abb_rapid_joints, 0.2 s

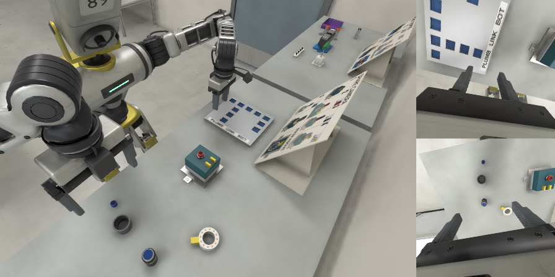R joints 128 50 -91 95 -61 115 -128, 386 -245 298, 0 0 -100, 0 100 0, 110. L joints 114 68 -97 127 -74 96 -121, 331 255 127, 0 0 -100, 0 -100 0, 54. Torso joints 343. Base. Camera 637 -310 665, -34 55 -76, 82 57 5
T_ROB_R: MoveAbsJ [128.2,49.7,-90.8,94.9,-61.0,115.1,-128.2], vmax, fine, tool0;
T_ROB_R: g_MoveTo 110.0;
T_ROB_L: MoveAbsJ [114.0,68.4,-97.2,127.3,-73.9,96.4,-120.6], vmax, fine, tool0;
T_ROB_L: g_MoveTo 54.4;
Set_torso [343.2];
Set_base [0.0,0.0,0.0];

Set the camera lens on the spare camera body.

T_ROB_L: MoveAbsJ [113.3,76.8,-96.9,128.7,-76.0,99.0,-127.2], vmax, fine, tool0;
